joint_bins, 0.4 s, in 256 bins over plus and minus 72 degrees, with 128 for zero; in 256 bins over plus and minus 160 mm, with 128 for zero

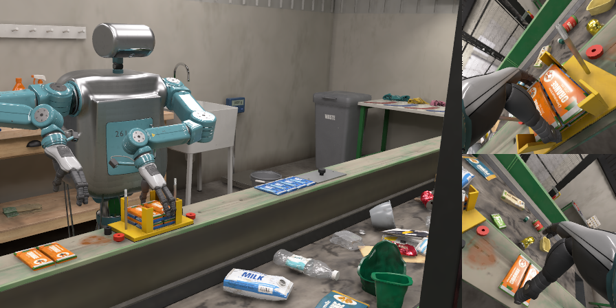R joints 72 90 -69 126 -119 61 -138, 432 -407 151, 2 -9 -100, 100 0 2, 96, tips 15 -26 115, 21 120 115, 4 120 117. L joints 78 -10 -94 85 36 -96 93, 435 -120 53, 2 9 -100, -100 0 -2, 96, tips 15 19 119, 21 -113 120, 4 -112 122. Torso joints 354. Base. Camera 1644 -1040 593, -68 70 -23, 71 70 3

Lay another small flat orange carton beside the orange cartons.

128 128 128 128 128 128 128 255 128 128 128 128 128 128 128 128 128 129 128 129 128 129 127 127 255 127 129 128 128 129 128 128 130 129 128 128 128 128
